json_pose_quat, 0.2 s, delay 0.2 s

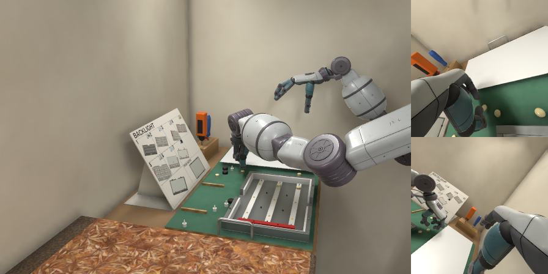R 585 -482 274, 38 3 -93, 92 8 38, 119, tips 21 -14 152, 30 130 154, 6 130 155. L 760 -254 40, 0 0 -100, -38 92 0, 8, tips 24 -38 133, 26 -78 135, 9 -54 93. Base. Camera 444 1195 599, 30 -91 -28, -95 -31 -1
{"right": {"position": [0.585, -0.482, 0.274], "rotation": [0.131, 0.663, 0.724, 0.141], "gripper": 0.119, "thumb": [0.021, -0.014, 0.152], "index": [0.030, 0.130, 0.154], "middle": [0.006, 0.130, 0.155]}, "left": {"position": [0.760, -0.254, 0.040], "rotation": [0.000, -0.195, 0.981, 0.001], "gripper": 0.008, "thumb": [0.024, -0.038, 0.133], "index": [0.026, -0.078, 0.135], "middle": [0.009, -0.054, 0.093]}, "base": [0.000, 0.000, 0.000]}

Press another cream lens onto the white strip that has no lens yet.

{"right": {"thumb": [0.021, -0.013, 0.152]}, "left": {"position": [0.759, -0.253, 0.033]}}
